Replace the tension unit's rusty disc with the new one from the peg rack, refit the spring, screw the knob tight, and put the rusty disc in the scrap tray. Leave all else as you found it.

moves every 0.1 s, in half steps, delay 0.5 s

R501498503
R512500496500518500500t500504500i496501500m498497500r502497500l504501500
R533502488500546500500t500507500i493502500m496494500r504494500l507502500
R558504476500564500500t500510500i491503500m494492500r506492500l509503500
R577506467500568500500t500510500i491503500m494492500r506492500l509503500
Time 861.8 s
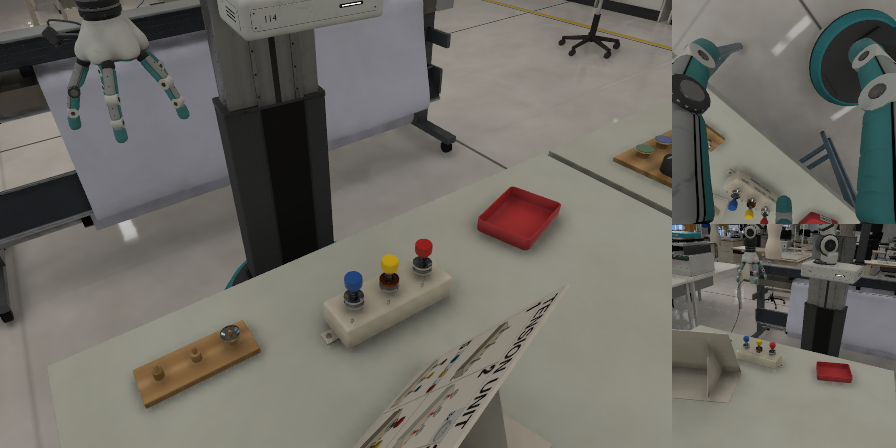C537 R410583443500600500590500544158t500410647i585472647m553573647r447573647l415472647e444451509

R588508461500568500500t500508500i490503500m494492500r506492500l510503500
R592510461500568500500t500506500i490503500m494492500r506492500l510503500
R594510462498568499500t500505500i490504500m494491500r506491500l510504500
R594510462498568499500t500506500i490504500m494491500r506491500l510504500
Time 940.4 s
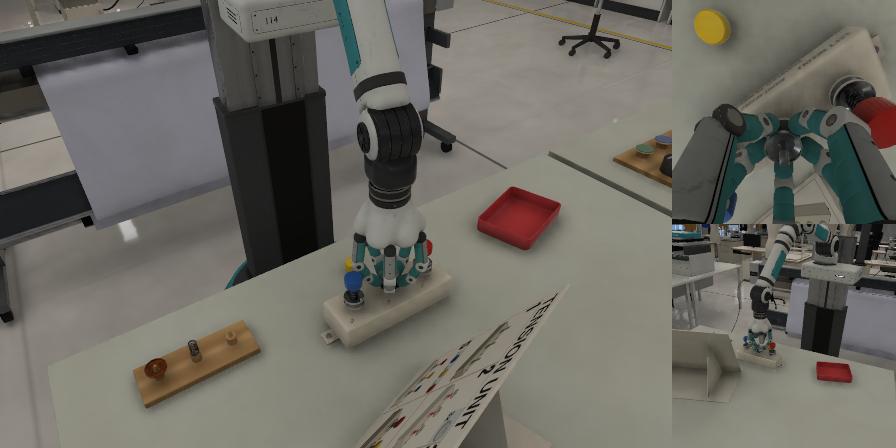C537 R514637395501600497553497415024t500479646i519494646m512516646r488516646l481494647e489501464

hold
hold
Rt500496500i504499500m502504500r498504500l496499500
R497496503t500493500i507498500m504506500r496506500l493498500
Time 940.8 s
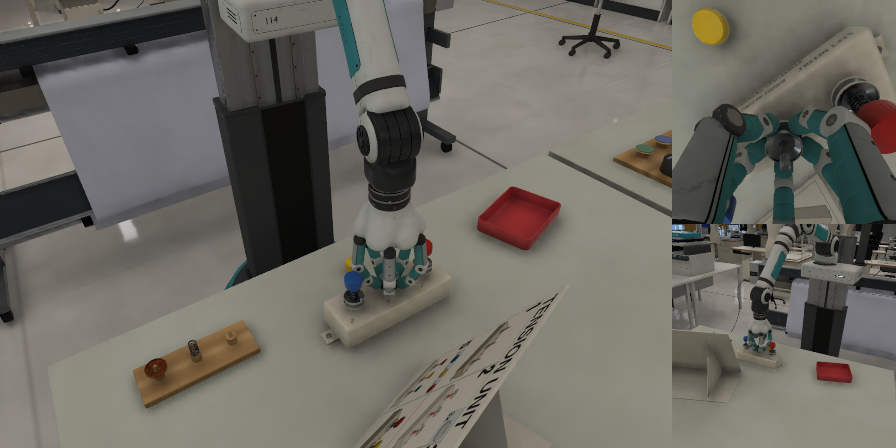C537 R514638395501600497553497415024t500479646i519494646m512516646r488516646l481494647e489501464

R497482503l494498500
R497466501t500497500
R497460501
R496460500
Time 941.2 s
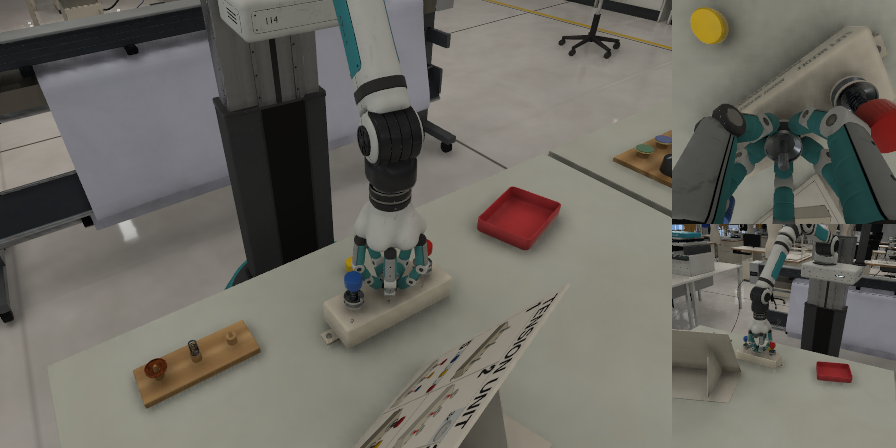C537 R514638395501600497553497415025t500479646i519494646m512516646r488516646l481494647e489502464

R484454496
R468450489
R439456479
R417464471502500501500
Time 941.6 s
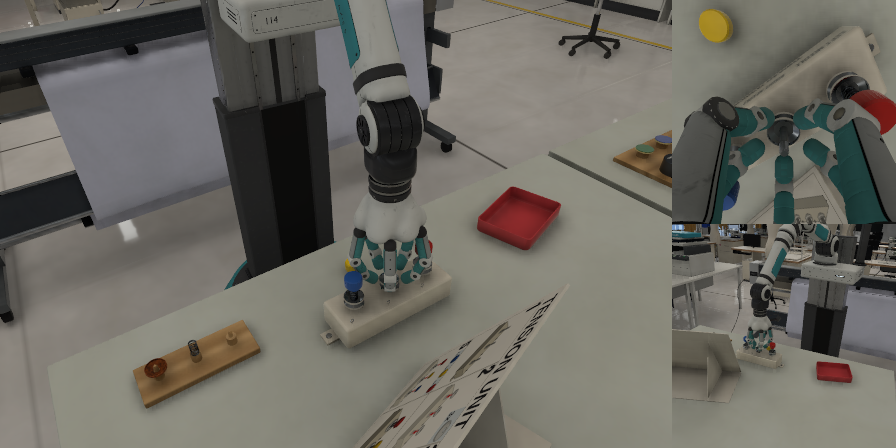C537 R514633395501600497553497415038t500473646i526492646m516522646r484522646l474492647e489499465

R403476468
R402484465
R400492464
R399496466
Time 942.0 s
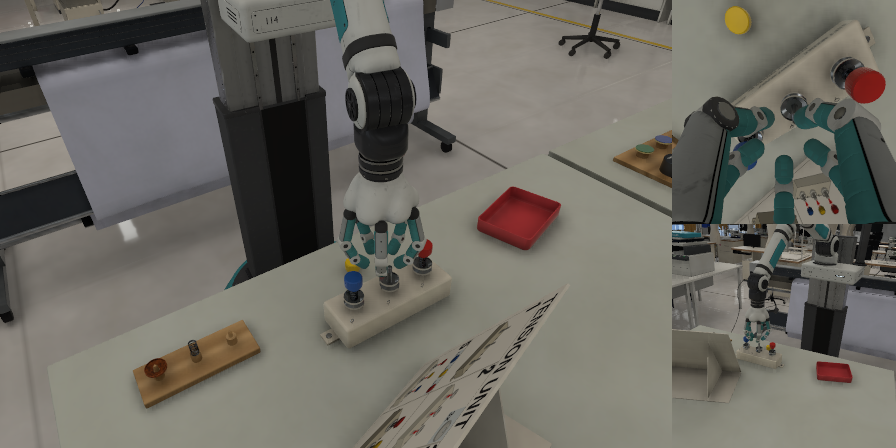C537 R509624393501600497553496416038t500473646i526492646m516522646r484522646l474492647e486493467

R400504469501500503500
R401510467
R404516466
R405522469
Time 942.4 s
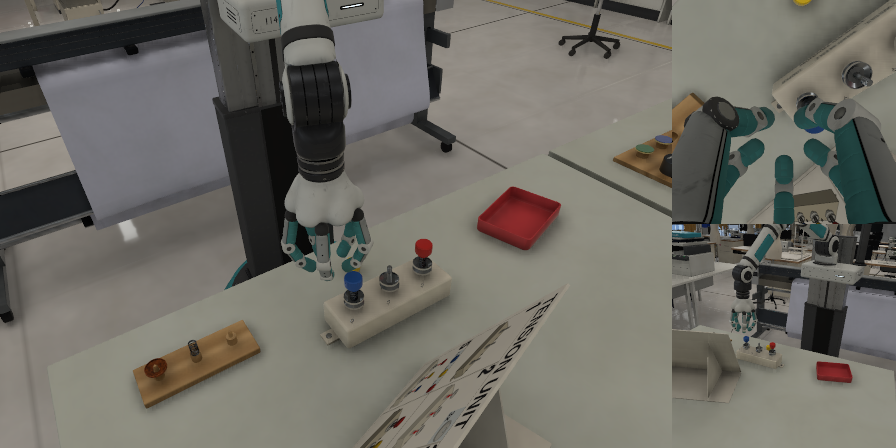C537 R488619386501600498553497415038t500473646i526492646m516522646r484522646l474492647e476491465

R407532469
R411542469502502501500
R424550475
R441554482499500502500
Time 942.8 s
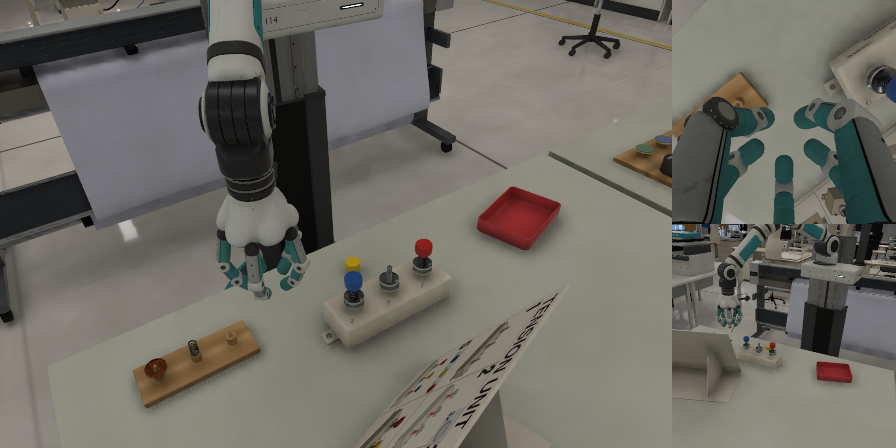C537 R466621378501600499553498415038t500473646i526492646m516522646r484522646l474492647e465496461

R462552488
R478546495
R492534499
R497522501
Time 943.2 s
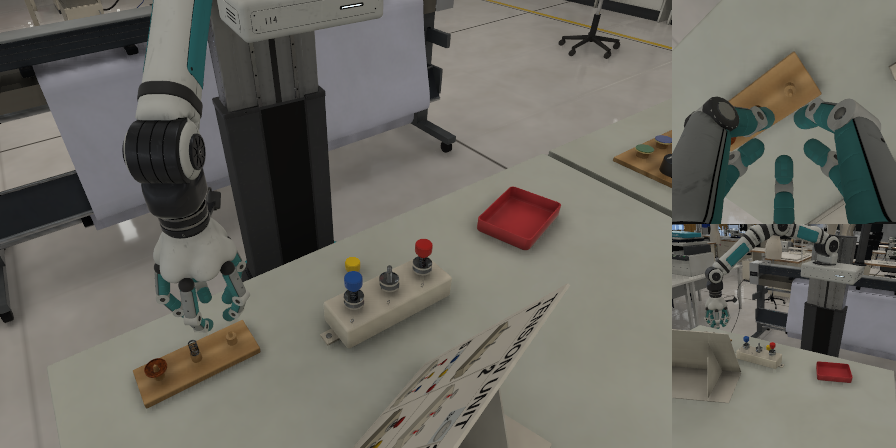C537 R446629371501600500553500415038t500473646i526492646m516522646r484522646l474492647e455508457

R500510500
R501504503
R501500503
hold
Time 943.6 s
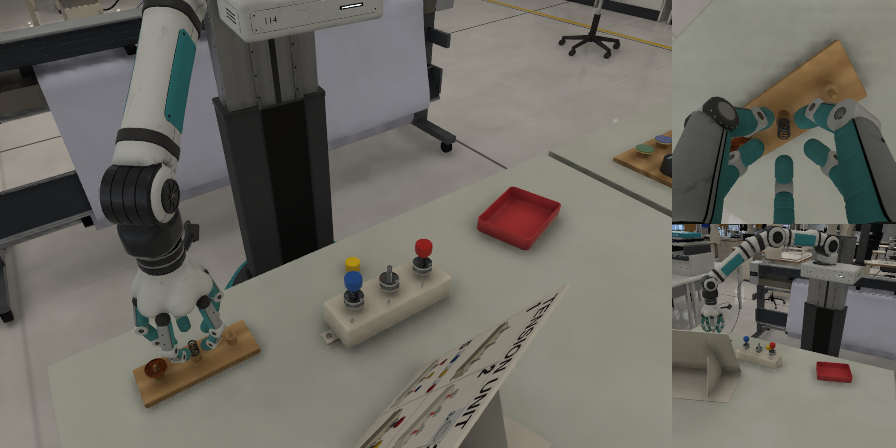C537 R439640369500600500553500415038t500473646i526492646m516522646r484522646l474492647e450522455

hold
hold
R501498503
R503498503
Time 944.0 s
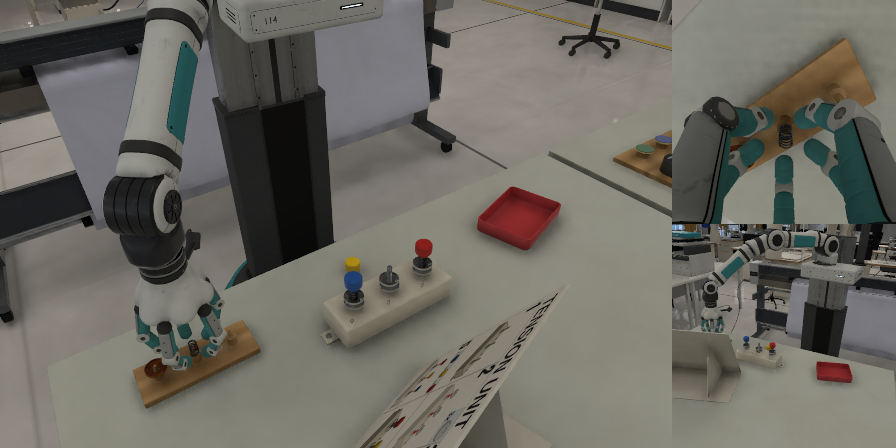C537 R439643369500600500553500415038t500473646i526492646m516522646r484522646l474492647e450526454

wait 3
Rt500503500i497501500m499498500r501498500l503501500
Rt500505500i496501500m498497500r502497500l505501500
Ri496501500
Rt500505500i496501500m498497500r503497500l505501500
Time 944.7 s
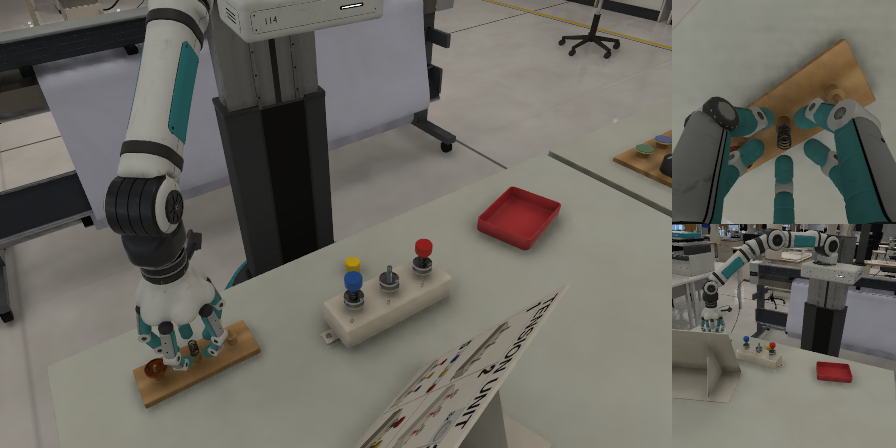C537 R439643369500600499553500415038t500473646i526492646m516522646r484522646l474492647e450526454

Rt500505500i496501500m498497500r503497500l505502500
Rt500505500i496501500m498497500r502497500l505502500
Rt500505500i496501500m497497500r502496500l505502500
Rt500505500i496501500m497496500r502496500l505502500
Rt500505500i495501500r503496500l505502500
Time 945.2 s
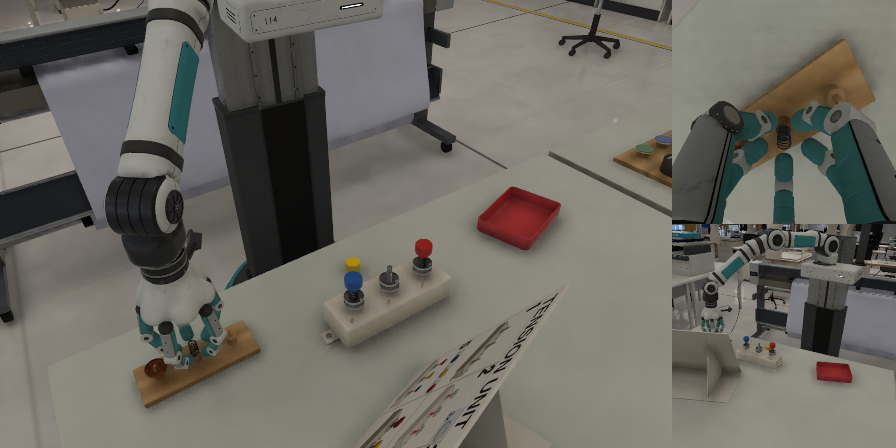C537 R439643369500600499553500415031t500477646i523493646m514520646r486519646l478493647e450525454

Rt500505500i495502500m497496500r503496500l506502500
Rt500505500i495502500m497496500r503496500l506502499
Rt500500499i495502500m497496500r503496500l504501499
Rt500499499i495502500m497496500r503496500l501500499
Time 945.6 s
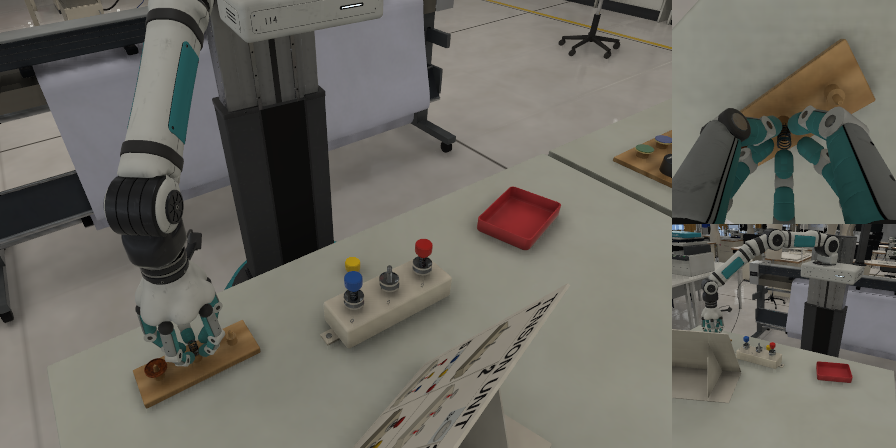C537 R439643369500600499553500415021t500484647i518494647m512516646r489516646l484495647e450525454

Rt500503499i498501499m499498499r501498499l504501498
Rt500508497i494502495m497495496r504495496l509503495
Rt500509496i491503493m495493494r505493494l512504493
Ri491503495l511504494
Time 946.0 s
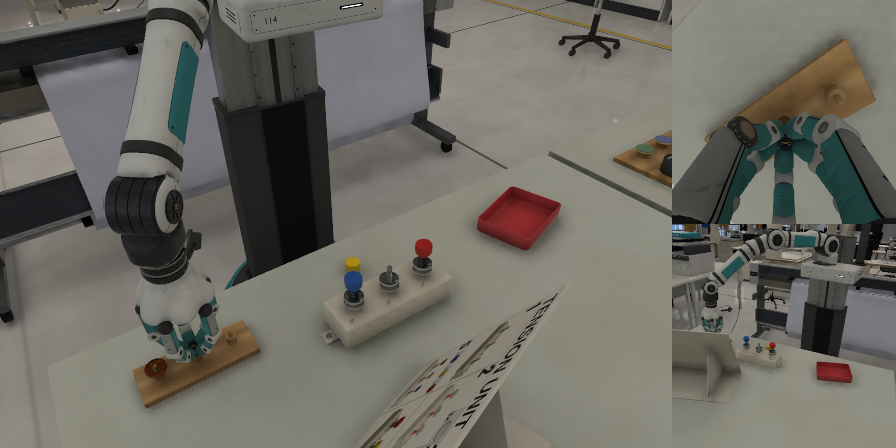C537 R439643369500600499553500415011t500488647i513496647m509512647r492511647l488497648e450525454

R501490503
R501480503i491502496
R503468503i491502495
R505462504
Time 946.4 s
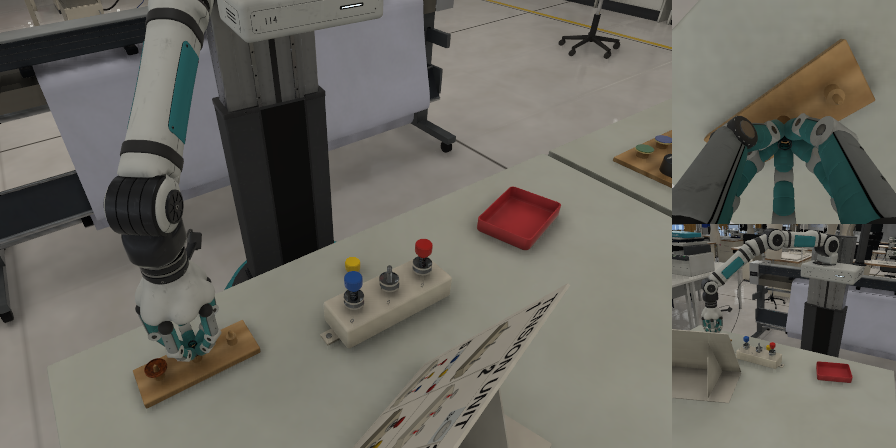C537 R439643369500600499553500415009t500489647i512496647m508511647r492510647l489497647e450525454

R516450509
R534436517
R558430522
R577438528
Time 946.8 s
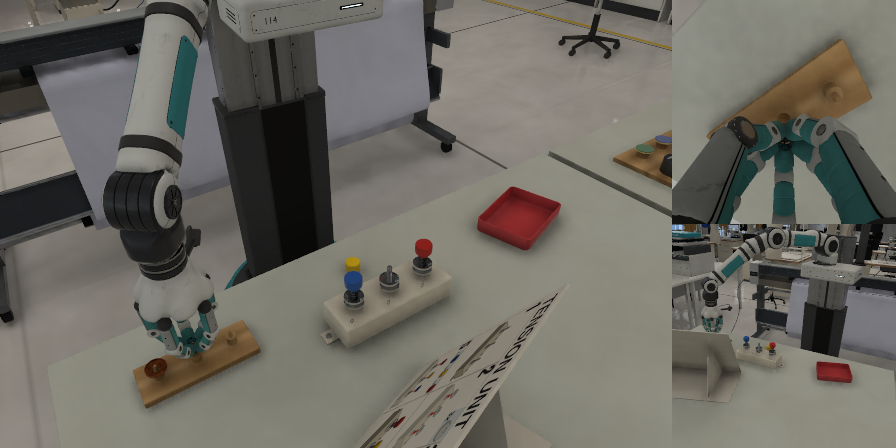C537 R439641369500600499553500415009t500489647i512497647m508511646r493510646l490497647e450524455

R588452533t500508496i489502494m494491495r505491495l511504494
R591462536t500507496i490502494m495492495r505492495l510504494
R595470538t500506497i491501495r504493496l509504495
R597476538
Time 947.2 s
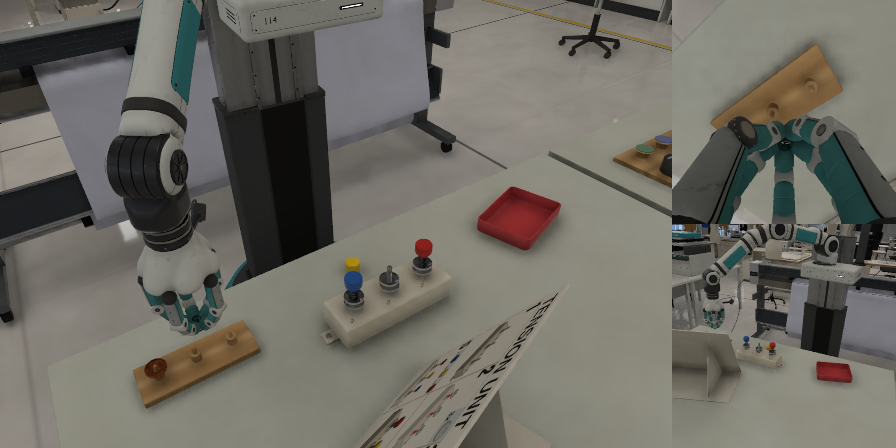C537 R444629371500600499553499415009t500489647i512497647m508511646r493510646l490497647e452513456

R597484537
R599490537
R599494537
R597498537
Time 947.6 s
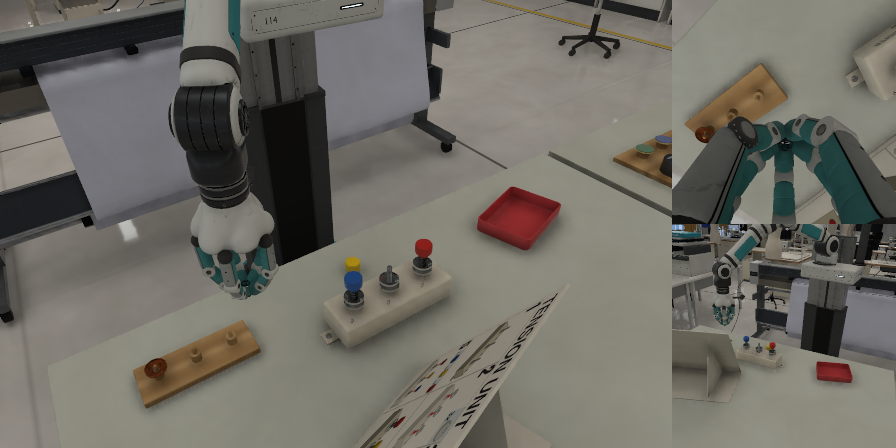C537 R464620377500600499553499415009t500489647i512497646m508511646r493510646l490497647e461498460

R595502538
R590510538
R577516533
R559522525
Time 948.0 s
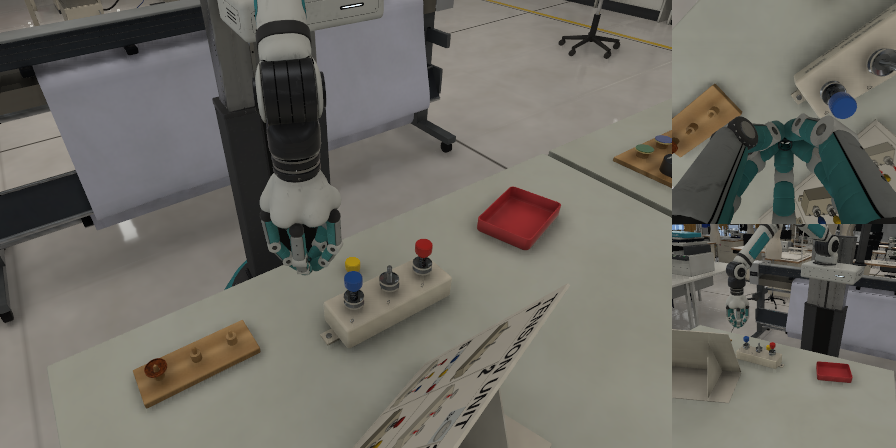C537 R486617385499600499553500415009t500489647i512496646m508511646r493510646l490497647e472491464

R539524516
R518522508
R503516503
R497510501
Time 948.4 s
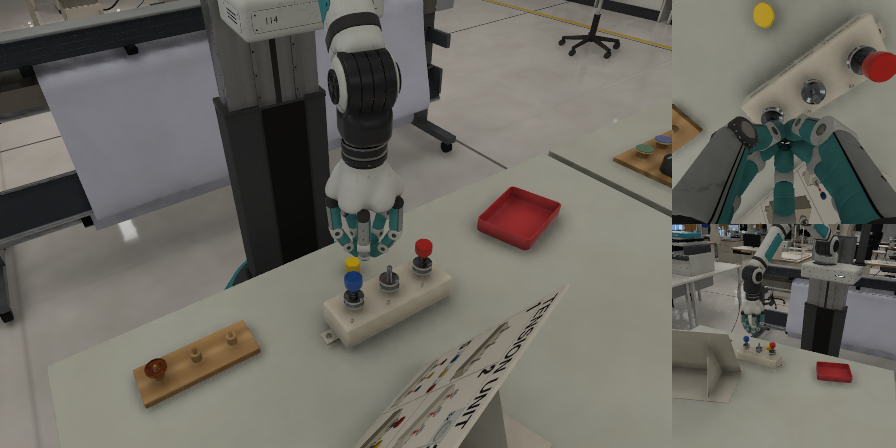C537 R506618393499600499553500415009t500489647i512496646m508511646r493510646l490497647e483489467

hold
R497500501
hold
Ri491502495m495493496
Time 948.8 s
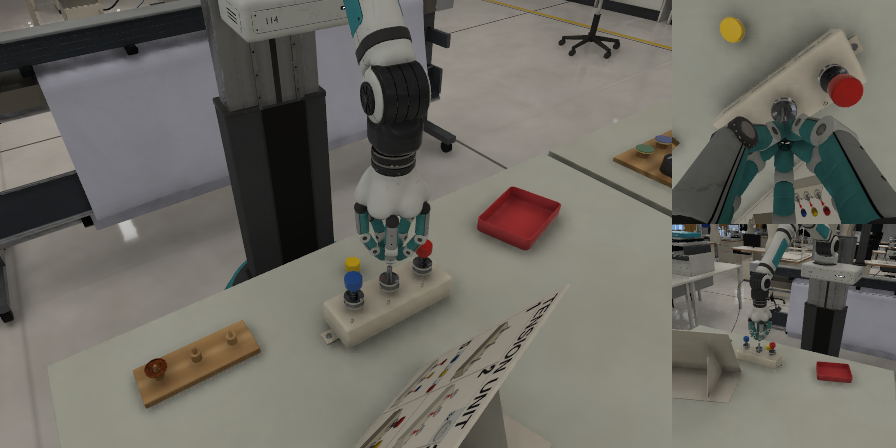C537 R514624395499600499553500415009t500489647i512496646m508511646r493510646l490497647e488493468

hold
hold
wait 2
R497500501
hold
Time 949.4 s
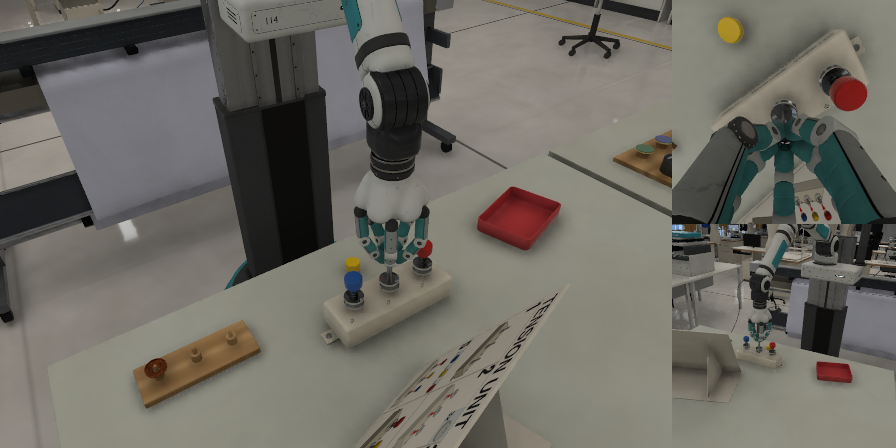C537 R514625395500600499553500415009t500489647i512496646m508511646r493510646l490497647e488494467

hold
hold
R497498501
R496498500
R496500500
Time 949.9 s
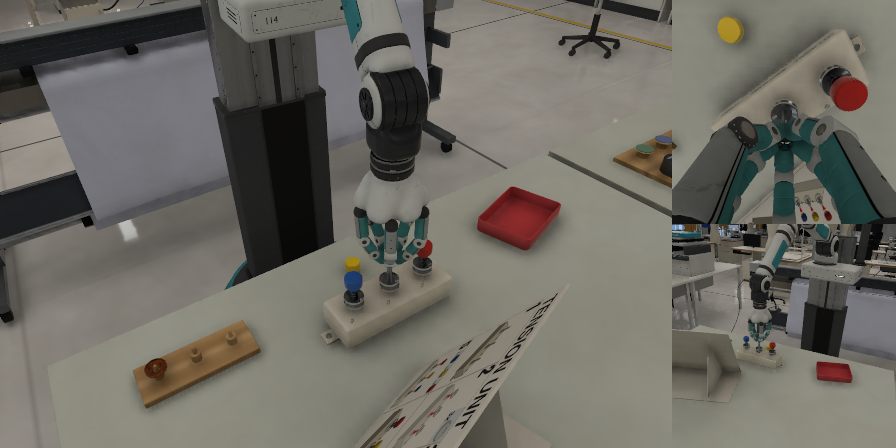C537 R514625395500600499553500415009t500489647i512496646m508511647r493510646l490497647e488494467

R497502501
R497504501
R499504502
R499504502
hold
R497504501m494493495r503492495l510505494
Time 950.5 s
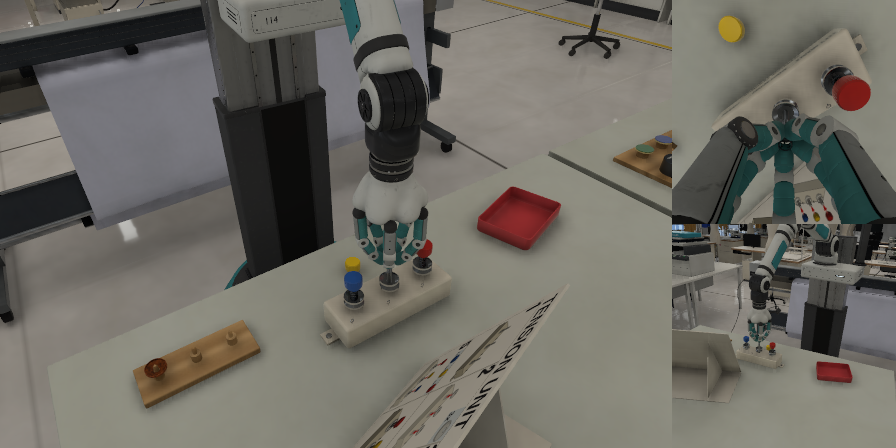C537 R513626395500600499553500415009t500489647i512496646m508511647r493510646l490497647e488494467

R497508501
R497510503
R497508503
R497508501
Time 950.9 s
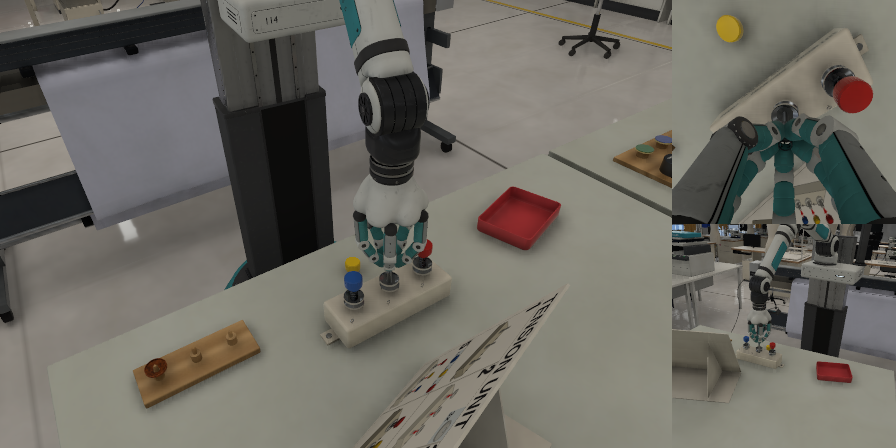C537 R514627395500600499553500415009t500489647i512496646m508511647r493510646l490497647e488495466

R497508501
R497510501
R497510501
R497510501
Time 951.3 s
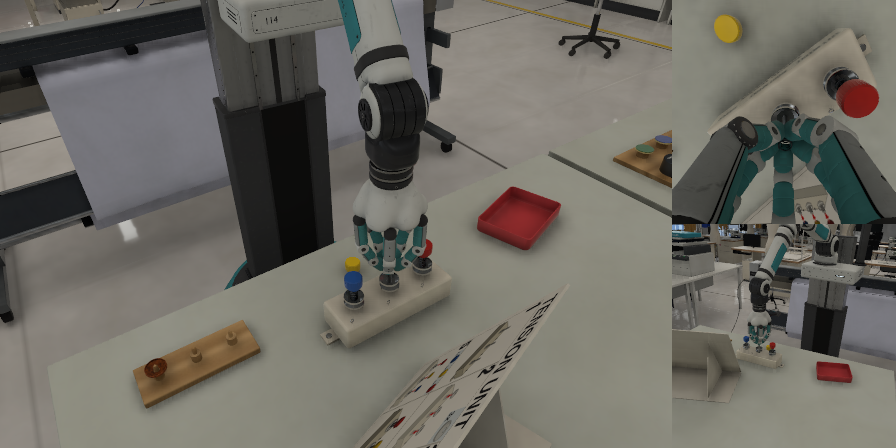C537 R513629395500600499553500415009t500489647i512496646m508511646r492510646l490497647e488496466

R497508501m495493495r504493496
R497508501
R497506501
R497504501
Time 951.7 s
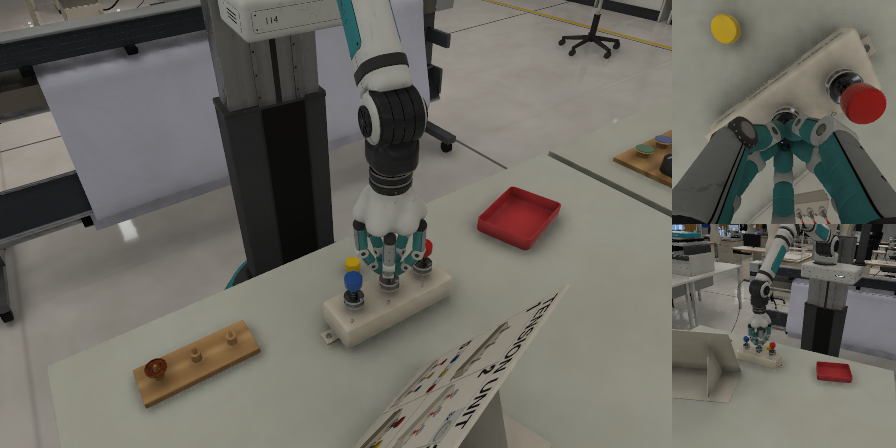C537 R513631395500600499553500415009t500489647i512496646m508511646r492510646l490497647e489497465

hold
R497500501
hold
hold
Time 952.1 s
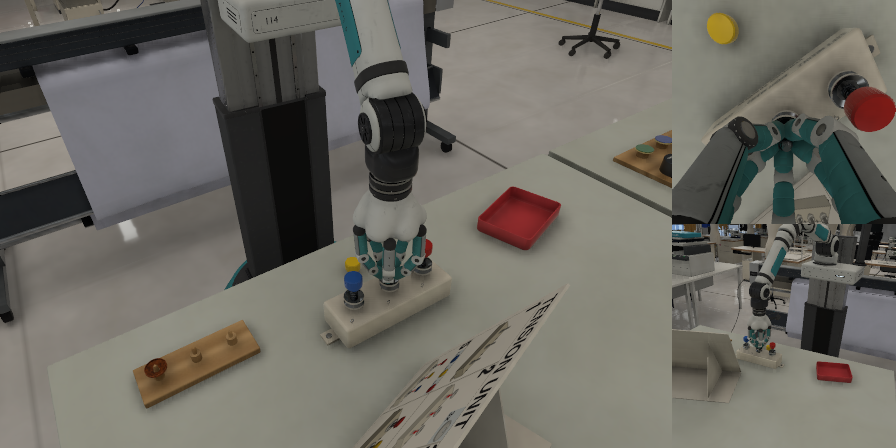C537 R513633395500600499553500415009t500489647i512496646m508511646r492510646l490497647e489499465

Rt500505498i493501496m496494497r503495497l507504496
Rt500502499i498500499m499498499r501498499l503501499
Rt500499500i501500500m500501500r499500500l499500500
Rr499500500
Rt500499500m500501500r499501500
Ri501499500l499500500
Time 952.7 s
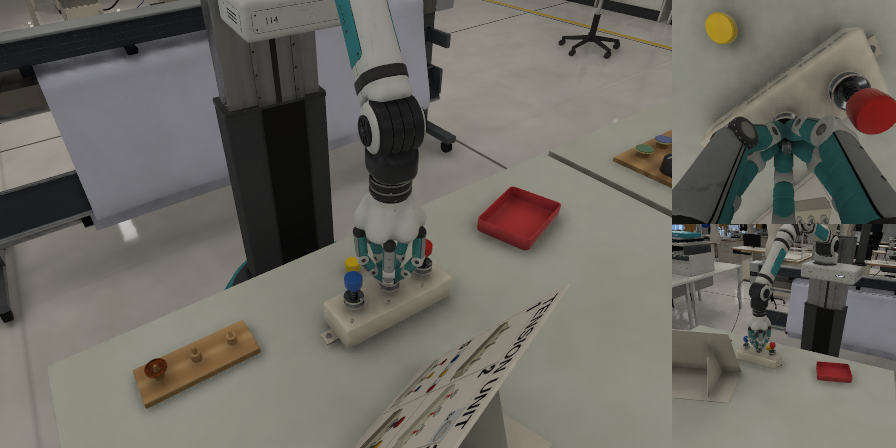C537 R513634395500600499553500415009t500489647i512496646m508511646r492510646l490497647e489500464

Rt500497499i503499499m502502499r498502499l497499499
Rt500493499i506498499m504505499r496505499l493497499
Rt500490500i509497500m506508500r494508500l490496500
R499498502t500489500i510496501m507509501r493510501l489496500
Rt500490500i509497501m506509501r494509501l490497500
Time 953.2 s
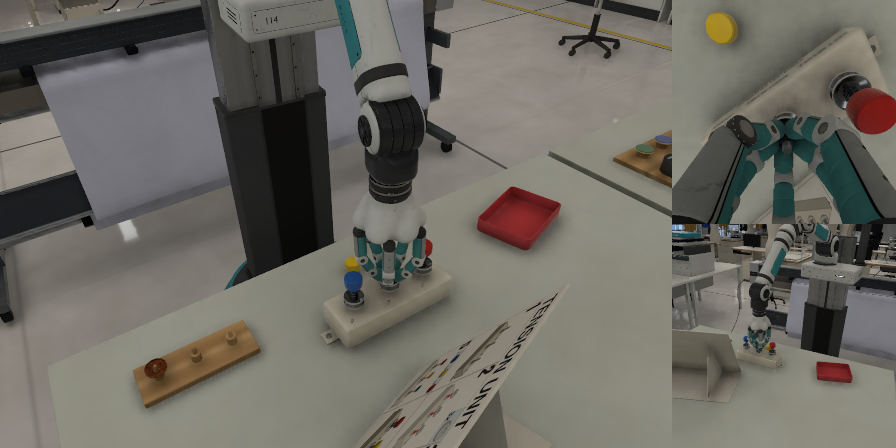C537 R513634395500600499553500415012t500487647i514496647m509513647r491511647l488497648e489500464

Rm504505500r497505500l493498500
Ri503499500m501502500r499502500
Rm500499500
R497496501
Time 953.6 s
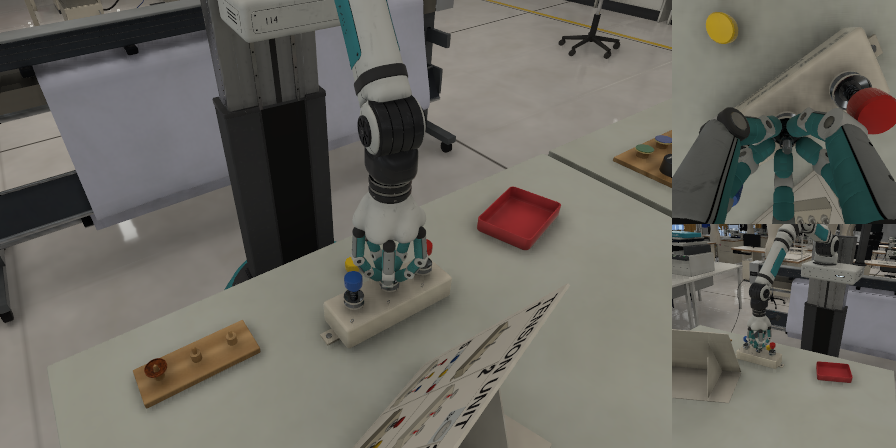C537 R513634395500600499553500415024t500481646i519494646m512517646r488516646l483494646e489500464

R497488501
R497480501500498500500
R499474502500488500500
R499470502500476500500
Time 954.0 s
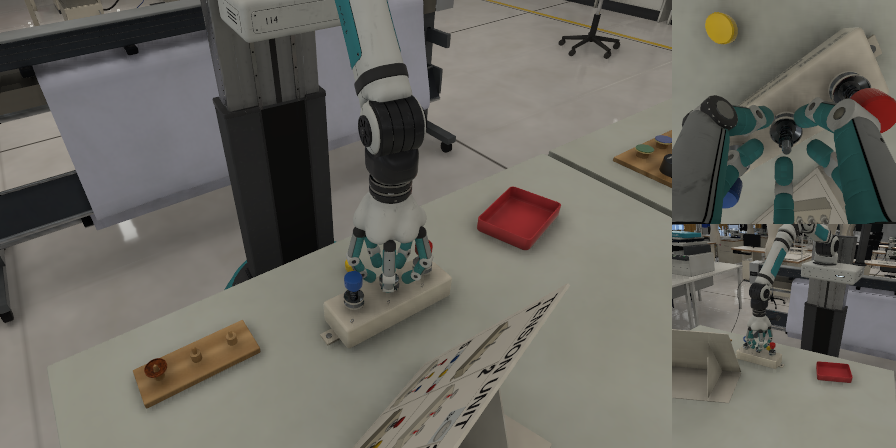C537 R513634395500600499553500415043t500471646i527491647m518525647r483523646l473491647e489500464

R496466505500468500500
R493462512500466500500
R485460524500466500500
R476460537500464500500
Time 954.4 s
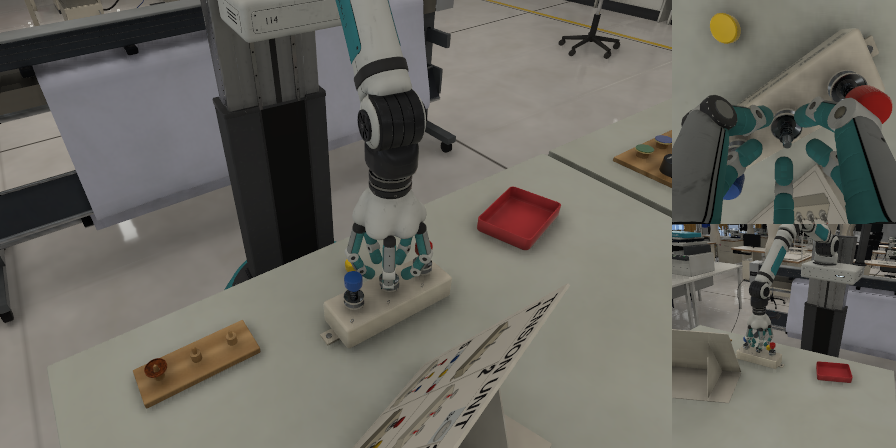C537 R513631395500600499555500416042t500471646i527491647m517523647r483523646l472491647e489498465

R469472548500464500500
R467488553502464501500
R467508553502464501500
R468522551500466500500
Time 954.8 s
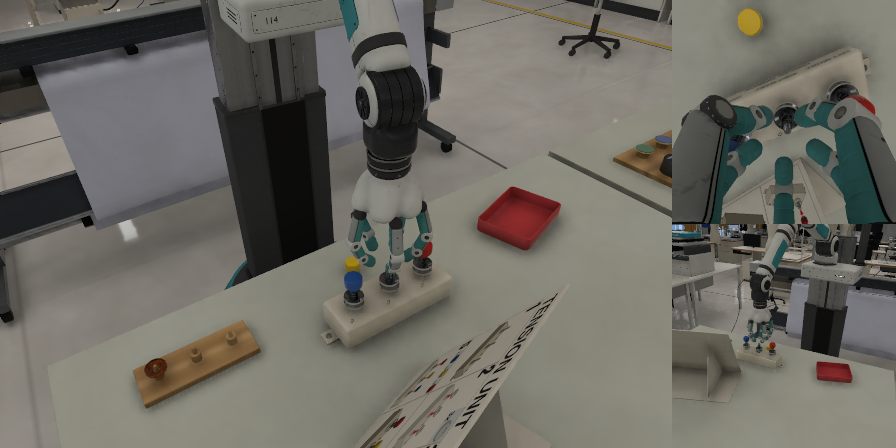C537 R512624397500600499573499431042t500471646i527491647m517523647r483524646l472491647e488493467

R472534547500466500500
R475542539500464500500
R481548529500464500500
R488548519500466500500
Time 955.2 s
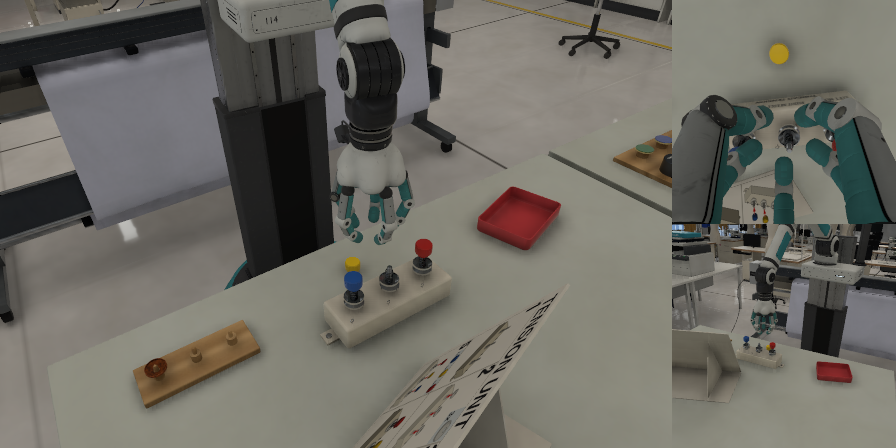C537 R506620407500600499589500454042t500471646i527491647m517523647r483524646l472491647e485482473

R493544512500466500500
R495538507500470500500
R497530503500482500500
R497522503
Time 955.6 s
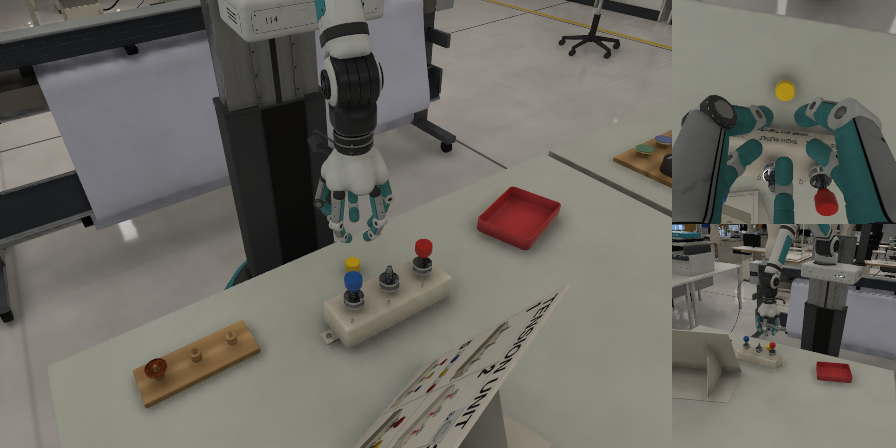C537 R501628416500600499598500479042t500471646i527491647m517523647r483524646l472491647e483481473

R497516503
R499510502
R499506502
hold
